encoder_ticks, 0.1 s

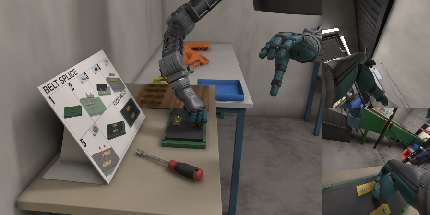R joints 47 25 -76 79 81 -56 -50, 461 -11 21, -6 -7 -100, -6 100 -7, 0, tips 17 35 107, 19 56 108, 6 45 63, -10 44 56. L joints -10 45 -14 130 -44 -52 78, 538 325 299, 79 22 -57, -55 -15 -82, 96, tips 15 12 123, 21 -106 124, 4 -106 125, -13 -107 122. Torso joints 551. Base. Camera 1045 697 479, -49 -78 -39, -84 54 -2
2587,2330,1181,2943,2975,1410,1477,0,17,35,107,19,56,108,6,45,63,-10,44,56,1939,2563,1886,3523,1549,1453,2933,96,15,12,123,21,-106,124,4,-106,125,-13,-107,122,551,0,0,2048

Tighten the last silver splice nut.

2578,2365,1165,3006,2876,1485,1677,0,21,55,95,23,38,96,6,45,63,-10,43,56,1941,2562,1885,3522,1548,1453,2933,96,15,12,123,21,-106,124,4,-106,125,-13,-107,122,551,0,0,2048
